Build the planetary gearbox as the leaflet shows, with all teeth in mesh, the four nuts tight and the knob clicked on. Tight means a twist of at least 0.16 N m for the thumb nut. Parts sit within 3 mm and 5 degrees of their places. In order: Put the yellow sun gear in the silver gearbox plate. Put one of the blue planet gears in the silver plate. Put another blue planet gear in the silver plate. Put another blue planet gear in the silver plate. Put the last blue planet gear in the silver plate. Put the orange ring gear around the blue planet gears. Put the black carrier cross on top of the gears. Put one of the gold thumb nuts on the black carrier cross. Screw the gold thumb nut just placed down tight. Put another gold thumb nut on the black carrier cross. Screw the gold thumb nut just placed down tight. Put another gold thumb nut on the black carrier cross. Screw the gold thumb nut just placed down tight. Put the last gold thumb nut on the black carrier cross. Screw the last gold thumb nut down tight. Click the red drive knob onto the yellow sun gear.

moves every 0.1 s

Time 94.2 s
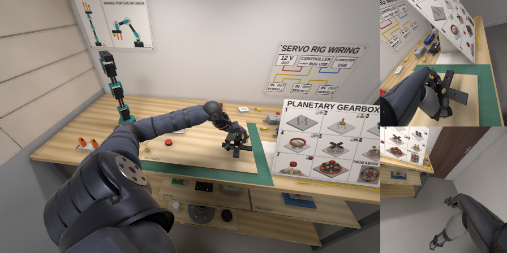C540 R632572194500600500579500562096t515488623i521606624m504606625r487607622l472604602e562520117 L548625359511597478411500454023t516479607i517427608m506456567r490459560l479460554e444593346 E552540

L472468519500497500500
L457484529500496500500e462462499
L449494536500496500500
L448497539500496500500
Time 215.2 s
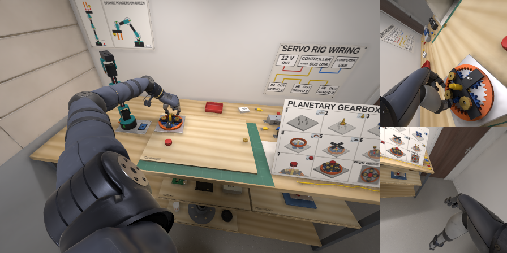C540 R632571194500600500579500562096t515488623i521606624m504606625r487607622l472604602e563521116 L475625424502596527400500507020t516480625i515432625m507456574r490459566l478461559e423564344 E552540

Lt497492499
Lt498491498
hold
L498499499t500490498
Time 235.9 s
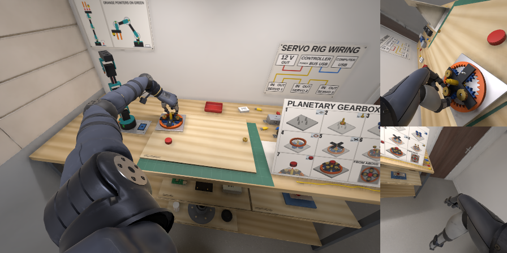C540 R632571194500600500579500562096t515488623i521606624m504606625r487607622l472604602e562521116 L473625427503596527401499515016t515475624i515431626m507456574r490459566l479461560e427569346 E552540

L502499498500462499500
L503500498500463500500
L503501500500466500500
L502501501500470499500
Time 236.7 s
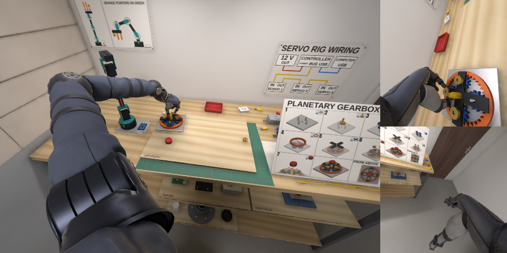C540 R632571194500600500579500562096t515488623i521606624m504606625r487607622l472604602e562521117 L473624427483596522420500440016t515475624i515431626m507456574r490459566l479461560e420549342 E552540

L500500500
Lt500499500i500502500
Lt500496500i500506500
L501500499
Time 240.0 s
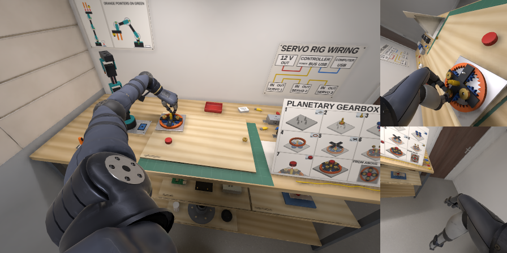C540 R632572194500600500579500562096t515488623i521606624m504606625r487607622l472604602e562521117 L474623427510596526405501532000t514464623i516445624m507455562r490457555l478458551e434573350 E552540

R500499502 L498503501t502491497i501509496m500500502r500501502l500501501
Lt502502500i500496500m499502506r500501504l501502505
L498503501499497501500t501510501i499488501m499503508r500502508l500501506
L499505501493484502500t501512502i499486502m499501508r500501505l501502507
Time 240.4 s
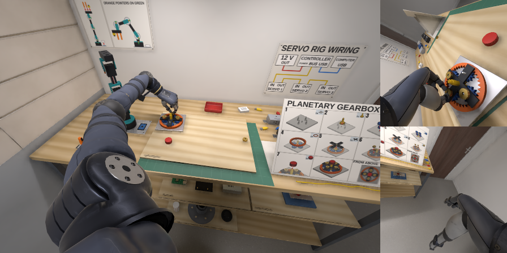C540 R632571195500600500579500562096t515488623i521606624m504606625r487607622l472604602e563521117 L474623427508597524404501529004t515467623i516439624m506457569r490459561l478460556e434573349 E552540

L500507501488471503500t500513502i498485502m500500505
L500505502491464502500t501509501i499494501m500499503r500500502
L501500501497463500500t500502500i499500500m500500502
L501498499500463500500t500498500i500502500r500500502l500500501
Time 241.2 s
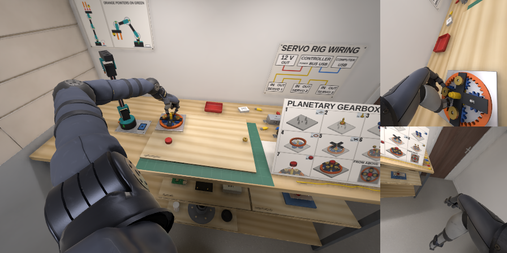C540 R632571194500600500579500562096t515488623i521606624m504606625r487607622l472604602e563521117 L473625426489599511424499435016t515475624i515431626m506457574r490460566l478461560e419554342 E552540

hold
L500499500500497499500
hold
L500500500
Li500501500
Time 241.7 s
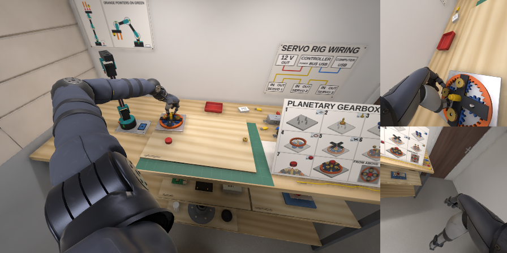C540 R632571194500600500579500562096t515488623i521606624m504606625r487607622l472604602e563521117 L473625426490599511428500431016t515475624i515431626m506457574r490460566l478461560e419552342 E552540

Lt500495500i500505500
hold
Lt500495500i500506500
Lt500496500i500506500
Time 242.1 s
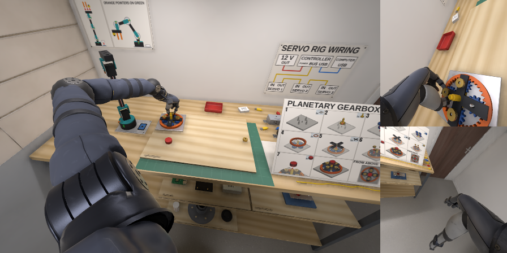C540 R632571194500600500579500562096t515488623i521606624m504606625r487607622l472604602e563521117 L473625426490599511428500431010t515471625i515435626m506457574r490460566l478461560e419552342 E552540

Lt500499500i500502500
L499500500t501491497i502509497m500500499r500500499l500500499
L499500500t502483495i503517494m500500497r500500497l501500497
Lt502479493i503521492
L499500500500508501500m500500497r500500497l501499497
L498500500500520501500t502479493i504521492m500500497r500500497l501499497
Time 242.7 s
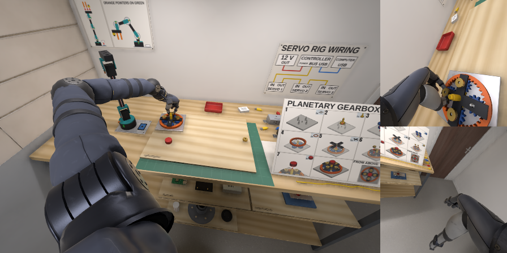C540 R632571194500600500579500562096t515488623i521606624m504606625r487607622l472604602e563521117 L473625426490599511425500434007t515469624i515437625m506456571r490460563l479461557e419553342 E552540

L498500500500528500500m500500497
L499500500500532499500i503522492m500500497r500500497l500500498
L500500500500527499500t500481493m500500497r500499497l500500498
L500500500500515500500
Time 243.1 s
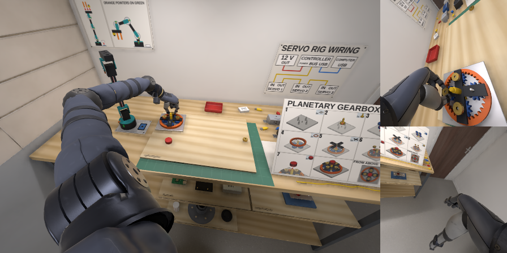C540 R632571194500600500579500562096t515488623i521606624m504606625r487607622l472604602e563521117 L473625426495599514406500466006t518468624i515438625m506456568r490460560l479460554e422562344 E552540

Lm500500497r500499498l500499498
Lt496482494m500500497
hold
L499500501500505500500i504522491m500499498r499499499l500499499
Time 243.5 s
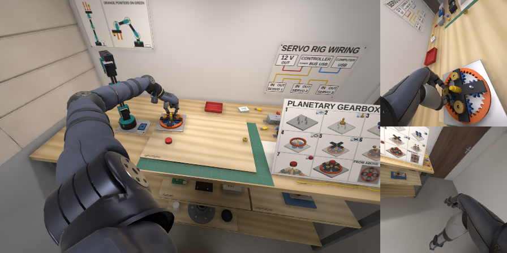C540 R632571194500600500579500562096t515488623i521606624m504606625r487607622l472604602e563521117 L473625427496599515404500473005t519467624i515437626m506456564r490459557l478459552e422563344 E552540

L499500502500516500500
L499500502500520500500e519520507
L500500501500512500500t495482493r500498499
L500500500
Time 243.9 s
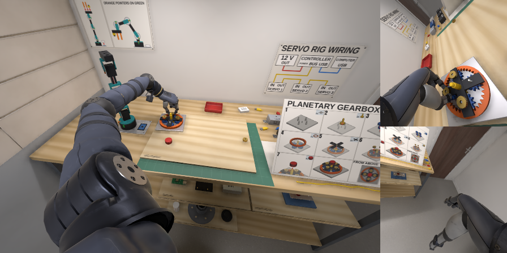C540 R632571194500600500579500562096t515488623i521606624m504606625r487607622l472604602e563521117 L473625427499599515400500493006t520468624i515438625m506455563r490458556l478458551e428570346 E552540

hold
Lt492481493
Lt495490497i502512496
Lt499499500i500501500
Lt500501500i500499500
Lt500503500i500498500
Lt500504500i500497500
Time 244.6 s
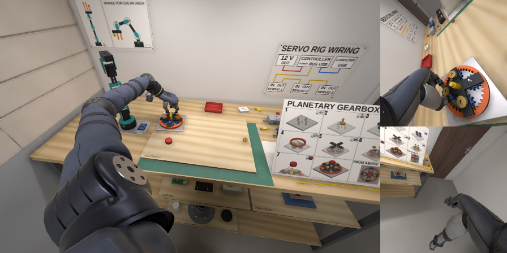C540 R632571194500600500579500562096t515488623i521606624m504606625r487607622l472604602e563521117 L473625427499599515400500494009t521470624i515435626m506455563r490457556l478458551e428570347 E552540

Lt498507500i500493500m500500502r500501502l500501501
Lt497507500m500501505r500502503
Lt496505500m500500506r500502507l501502505
Lm500500506r500500505l501501503
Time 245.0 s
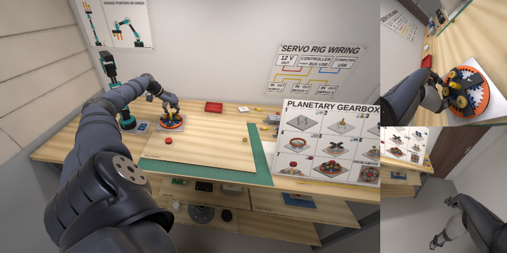C540 R632571194500600500579500562096t515488623i521606624m504606625r487607622l472604602e563521117 L473625427499599515400500494020t518477624i515429626m506456567r490459559l478460553e428570347 E552540

Lt498501500m500500506r500501503
Lt498501500m500501504r500500502l500500502
Lm500501503r500500502
L500495500m500500502r500500502
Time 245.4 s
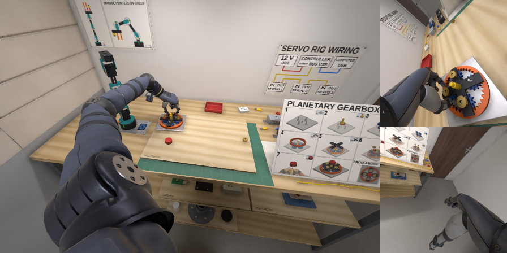C540 R632571194500600500579500562096t515488623i521606624m504606625r487607622l472604602e563521117 L473625427499599515400500494021t516478624i515428626m507457573r490459563l478461556e428570347 E552540

L500484500r500500502l500500502
L506474497
L518469491500498500500r500501501
L532474484499495499500r500501501l501500501
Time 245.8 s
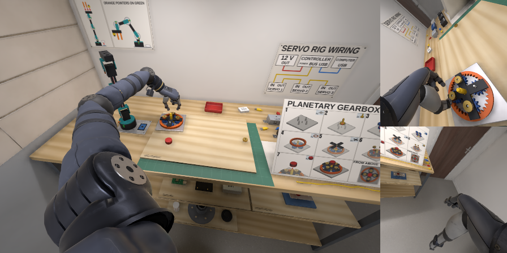C540 R632571194500600500579500562096t515488623i521606624m504606625r487607622l472604602e563521117 L475617426499599515400500493021t515478624i515428626m507457574r490459565l478461558e426566346 E552540

L545486478498493499500
L553497474498492499500
L555501473497490499500l500500501
L554501473497489498500
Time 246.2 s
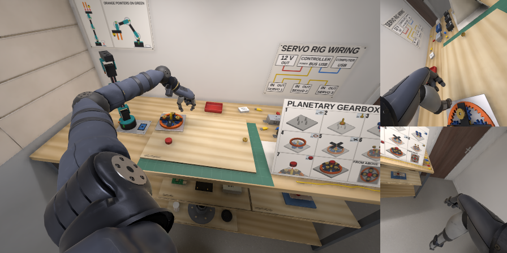C540 R632571194500600500579500562096t515488623i521606624m504606625r487607622l472604602e563521117 L497613415498599512402500481021t515478624i515428626m507457574r490460566l479461559e425565346 E552540

L555499473497488498500
L556499473497488499500
L556499474497487499500
L556500475497487498500
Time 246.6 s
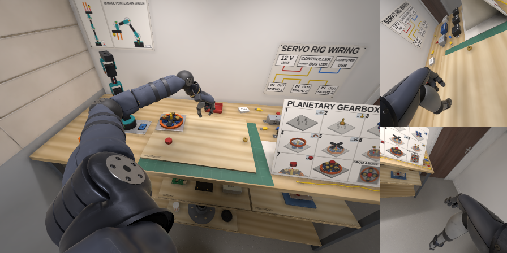C540 R632571194500600500579500562096t515488623i521606624m504606625r487607622l472604602e563521117 L521612403498600507407501464021t515478624i515428626m507457574r490460566l479461560e434572349 E552540

L555500475497487498500
L555500475497488499500e540518509
L556499475498488499500
L556500475498489499500
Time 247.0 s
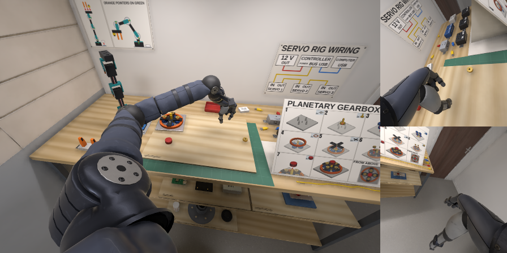C540 R632571194500600500579500562096t515488623i521606624m504606625r487607622l472604602e563521117 L544612393499600503415501447021t515478624i515428626m507457574r490460566l479461560e451580353 E552540

L555502473498490499500
L548507476498491499500
L535517481499493499500
L521524488499496499500
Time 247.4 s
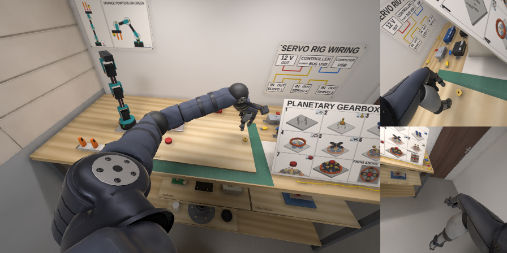C540 R632571195500600500579500562096t515488623i521606624m504606625r487607622l472604602e562521117 L564616383500600500423500437021t515478624i515428626m507457574r490460566l479461560e469587352 E552540

R499500500 L508526495
L501520499
L499510500
hold
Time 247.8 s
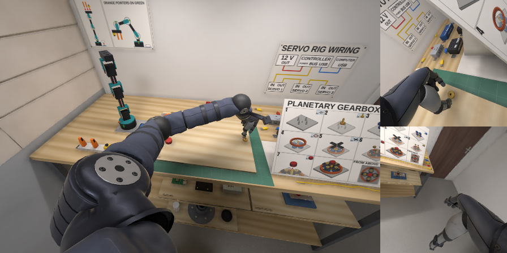C540 R632571194500600500579500562096t515488623i521606624m504606625r487607622l472604602e563521117 L567624381500600499423500436021t515478624i515428626m507457574r490460566l479461560e470590351 E552540

L500500500
hold
L500504501
L500513503501500500500
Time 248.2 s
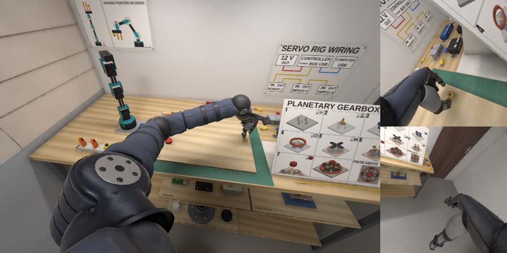C540 R632571194500600500579500562096t515488623i521606624m504606625r487607622l472604602e563521117 L567625382500600500423500436021t515478624i515428626m507457574r490460566l479461560e470591351 E552540

L500519503
L500519502
L500514501
hold
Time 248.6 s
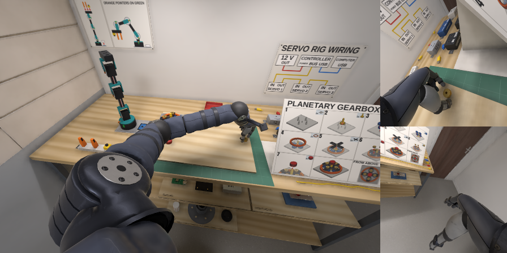C540 R632571194500600500579500562096t515488623i521606624m504606625r487607622l472604602e563521117 L567632382500600500423500436021t515478624i515428626m507457574r490460566l479461560e470593349 E552540

hold
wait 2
L499501500
L498502500
hold
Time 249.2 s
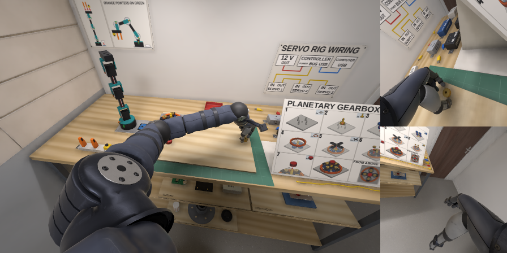C540 R632571194500600500579500562096t515488623i521606624m504606625r487607622l472604602e563521117 L566632382500600500423500436021t515478624i515428626m507457574r490460566l479461560e469593349 E552540

hold
hold
Lt500495500i500506500
hold
Li500506499
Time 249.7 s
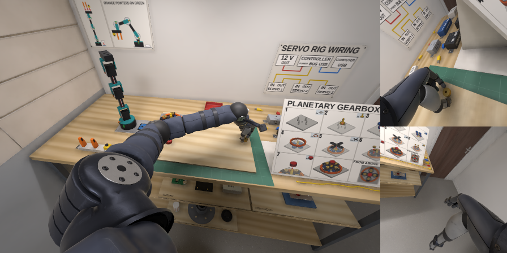C540 R632571194500600500579500562096t515488623i521606624m504606625r487607622l472604602e563521117 L566632382500600500423500436014t515474624i515433626m507457574r490460566l479461560e469593349 E552540

Lt500496500i500506499
Li500505500
Lt500497500
Lt500496500i501504500
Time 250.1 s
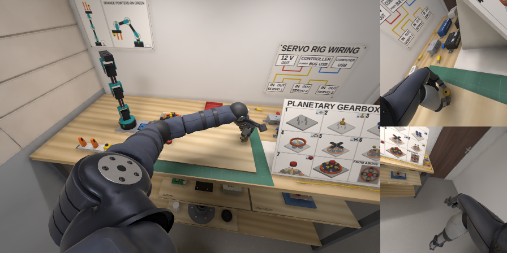C540 R632571194500600500579500562096t515488623i521606624m504606625r487607622l472604602e563521117 L566632382500600500423500436010t515472624i515437626m507456574r490460566l479461560e469593349 E552540

Lt500498499i500503499
Lt500494499i501507498m500500498r500500498l500500498
Lt501490497i502510496m500500497r500500497
Lt501489497i502510497m500500497l501500497
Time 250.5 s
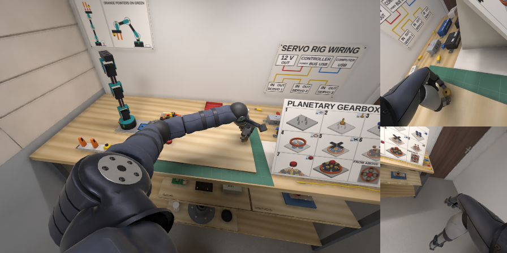C540 R632571194500600500579500562096t515488623i521606624m504606625r487607622l472604602e563521117 L566632382500600500423500436008t515471624i516439625m507456572r490460564l478461558e469593349 E552540

Lt501488497i501511497m500500497r500500497
Lm500500497r500500497l501499498
Lm500500497r500500497l501500498
Lm500500497r500500497l500500498
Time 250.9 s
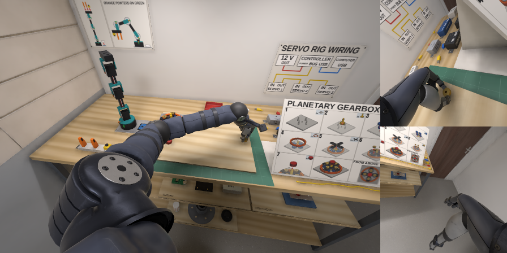C540 R632571194500600500579500562096t515488623i521606624m504606625r487607622l472604602e563521117 L566632382500600500423500436008t515470624i515439625m507456569r490460561l479460555e469593349 E552540

L499493500
L499482500m500500497r500499497l500500498
L498468500
L497457500m500500497l500499498e502481508
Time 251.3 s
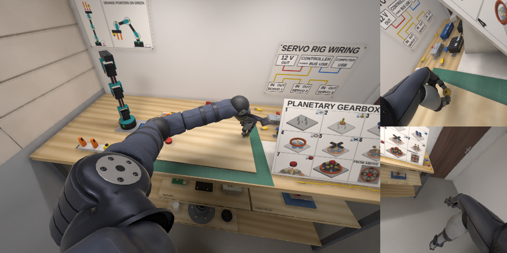C540 R632571194500600500579500562096t515488623i521606624m504606625r487607622l472604602e563521117 L566623382500600500423501436008t515470624i515439625m507456565r490459558l479460553e469591350 E552540

L486457504499500501500
L467467511m500499498r499499499
L451482516
L442494518r500499499l500499499
